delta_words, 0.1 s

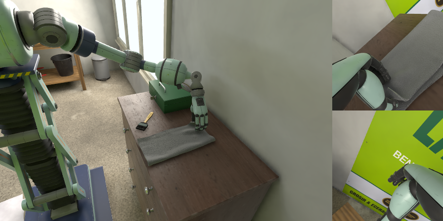R -376 103 292, 0 100 0, 39 0 -92, 96, tips 15 -12 123, 21 106 124, 4 106 125, -13 107 122. L 151 577 712, 0 100 0, -19 -1 98, 43, tips 15 -17 124, 21 -76 125, 4 -75 125, -13 -76 122. Camera 609, 1 57 82, 100 -2 0

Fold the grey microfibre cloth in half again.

L up 1t500500500i500499500m500498500r500499500
